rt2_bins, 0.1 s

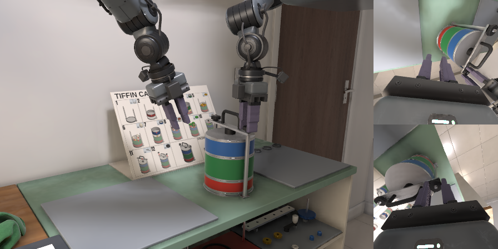R 223 34 208, 0 0 -100, -95 30 0, 29. L 322 190 222, -5 -37 -93, -13 -92 37, 24. Base. Camera -370 693 414, 78 -59 -23, -60 -80 1

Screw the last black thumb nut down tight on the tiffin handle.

0 128 128 128 128 128 100 255 128 128 128 128 128 128 191 128 128 128
